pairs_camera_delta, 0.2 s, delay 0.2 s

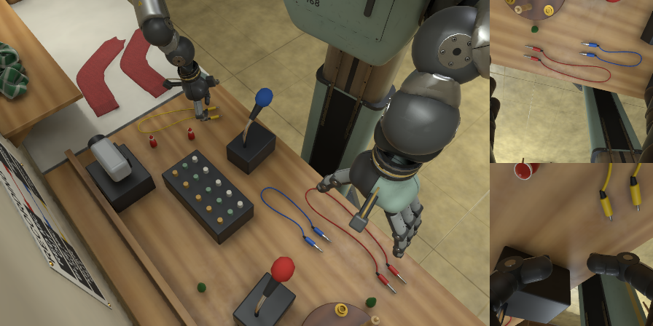R -115 -164 1166, 22 52 83, 7 -85 52, 27, tips 0 -24 128, 23 102 130, 0 20 130, -23 102 130. L 190 77 609, 1 53 85, -78 -53 34, 126, tips 0 76 145, 23 -74 147, 0 -74 147, -23 -74 147. Base. Camera 1004, -1 -53 -85

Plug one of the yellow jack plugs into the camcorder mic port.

R: position x=+10 y=-15 z=+74 rotation rx=-0.8 ry=-8.0 rz=-16.5 grip=-1 thumb thumb_x=+0 thumb_y=+2 thumb_z=+0 index index_x=+0 index_y=+1 index_z=-1 middle middle_x=+0 middle_y=+1 middle_z=+1 ring ring_x=+0 ring_y=+1 ring_z=-1 | L: position x=+0 y=+0 z=+0 | base forward=+0 left=+0 turn_left=+0.0
